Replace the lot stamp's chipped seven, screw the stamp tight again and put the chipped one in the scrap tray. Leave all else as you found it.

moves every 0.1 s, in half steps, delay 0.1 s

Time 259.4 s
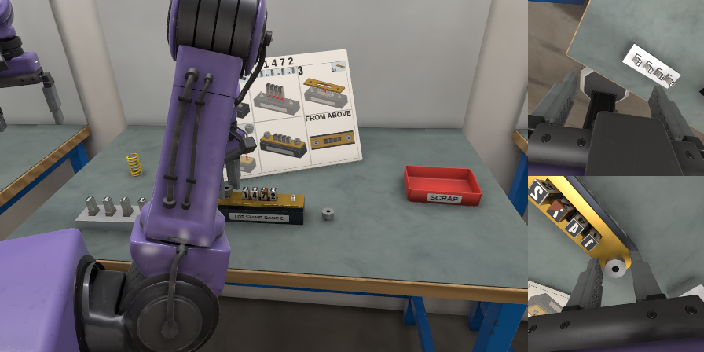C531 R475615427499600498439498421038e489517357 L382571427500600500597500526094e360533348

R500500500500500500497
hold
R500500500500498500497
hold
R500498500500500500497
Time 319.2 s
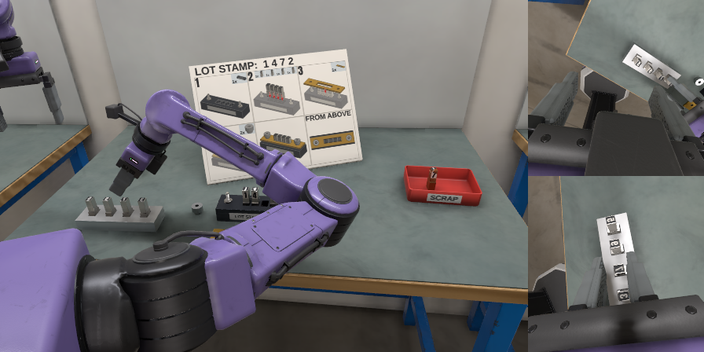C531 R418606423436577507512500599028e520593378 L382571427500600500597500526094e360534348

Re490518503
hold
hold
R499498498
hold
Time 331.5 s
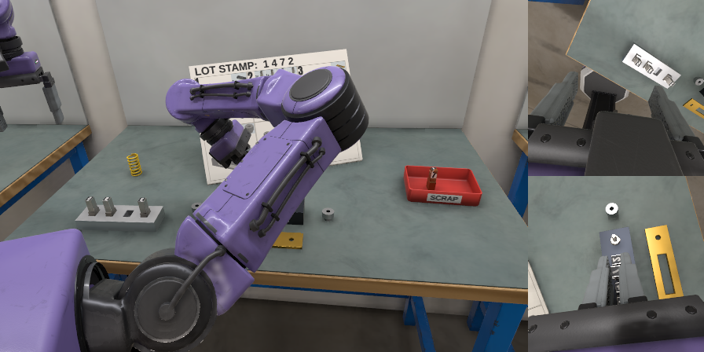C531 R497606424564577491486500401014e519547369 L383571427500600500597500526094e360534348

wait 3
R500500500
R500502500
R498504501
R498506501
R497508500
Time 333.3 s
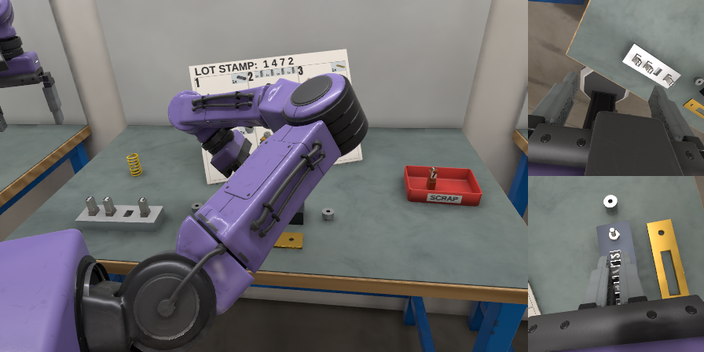C531 R497611425564577491486500401014e519550371 L383571427500600500597500526094e360534348

R500506500
R500504500
R500504500
R500506500
R500508500
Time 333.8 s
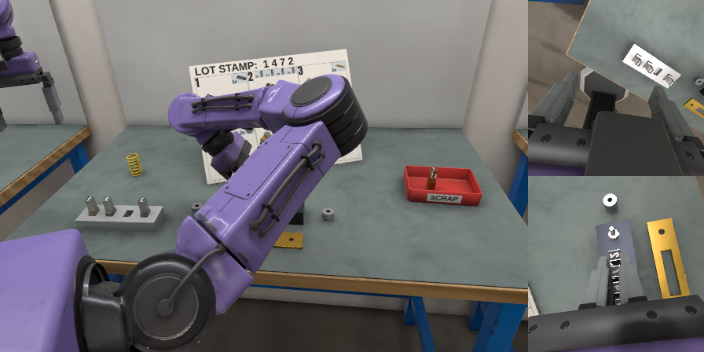C531 R497612424564576491486500401014e519550371 L382570427500600500597500526094e360534348

R500500500
hold
hold
hold
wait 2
R500500500500500500514
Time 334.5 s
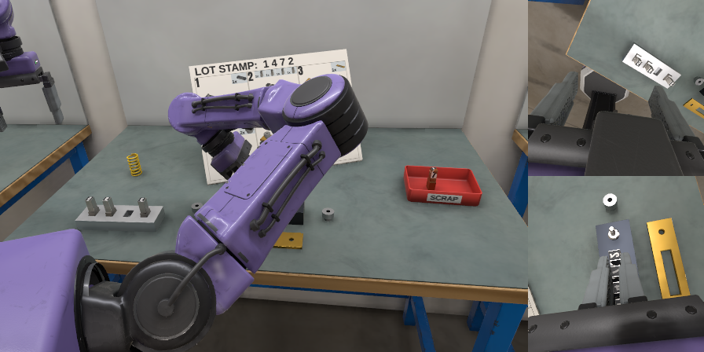C531 R497612424564576491486500401014e519550371 L382571427500600500597500526094e360534348

R500500500500500500512
hold
hold
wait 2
R500486497
R500472497
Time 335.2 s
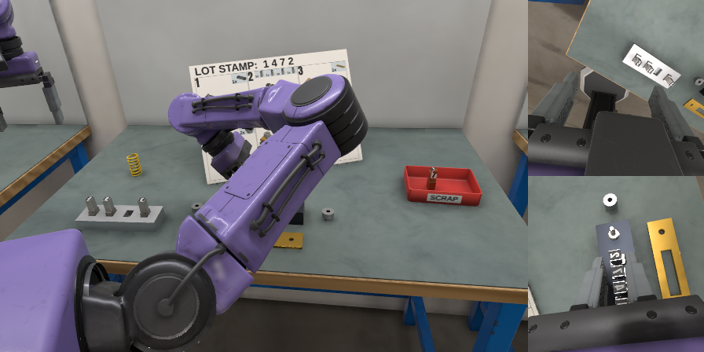C531 R497612425564576491486500401026e519550371 L382571427500600500597500526094e360534348

R499464496501500504504
R496466493502500509509
R492476484502500519500
R488486473503500529506
R487494462505500537500
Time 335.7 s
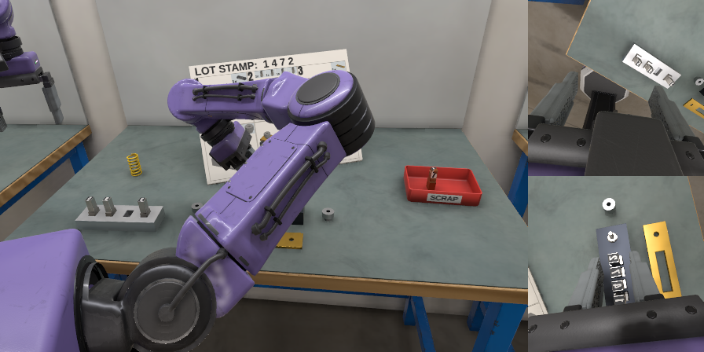C531 R497606423559580492486500401041e520548368 L382571427500600500597500526094e360534348

R486500455506500542505
R485506450506500542500
R487514449505500540504e563586451
R487524446503500539500
R488530448502500537500
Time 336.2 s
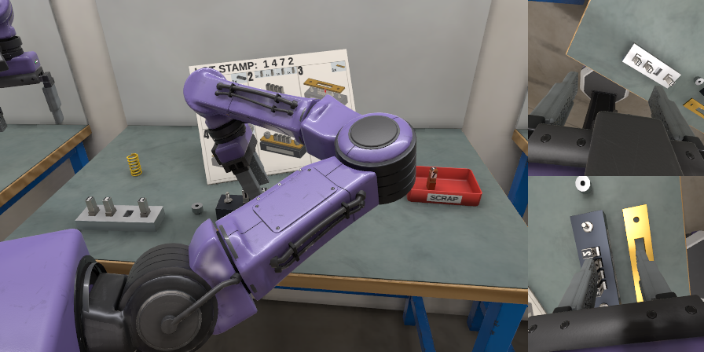C531 R494607414534594496487501401050e533559358 L383571427500600500597500526094e360534348

R486538455504500536500
R486542465504500533504e524620463
R487554475503500532500 Le501504502
R489560483503500529500e510592458
R492558491502500524500
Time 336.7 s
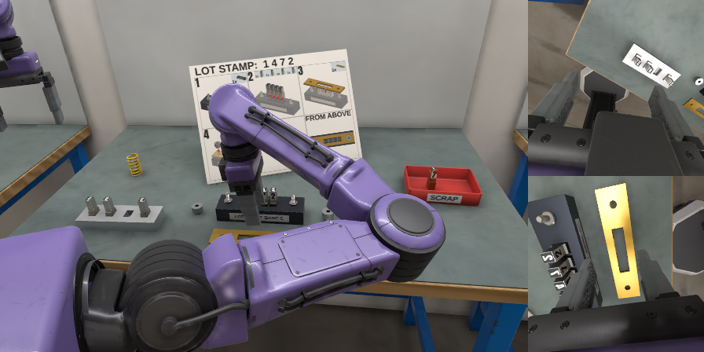C531 R491614406512599499487501401054e540583349 L383570427500600500597500526094e360532348

R496548495501500517500e505540468
R497530497500500510500
hold
hold
hold
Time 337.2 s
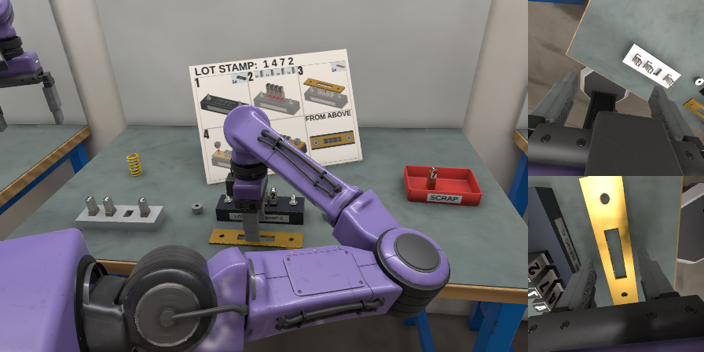C531 R490623405500600500487500401054e541593343 L383571427500600500597500526094e360533348

hold
R500502500
R500506500
R499512498500500500503e502500493
R499514498
R499516498500500500495
R499514498501500502494
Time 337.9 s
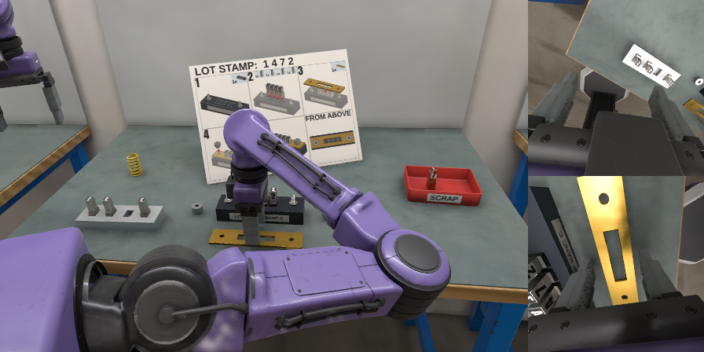C531 R490625405500600500487500401057e541593342 L383571427500600500597500526094e360533348

R502516499
R502516499
R502516499
R500514500
R499514498
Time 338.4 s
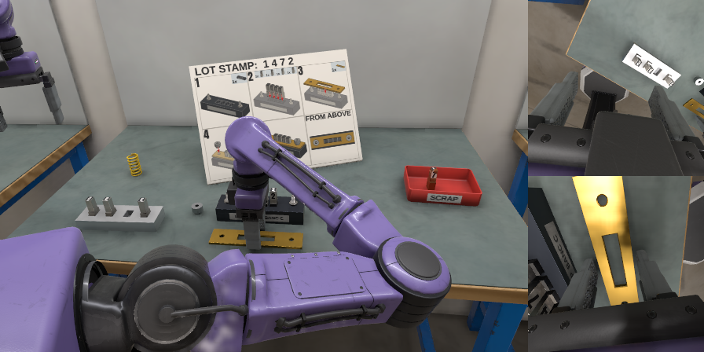C531 R490628405500600500487500401051e541595341 L383571427500600500597500526094e360533348

hold
hold
hold
R500502500500500500460
R500502500500500500460
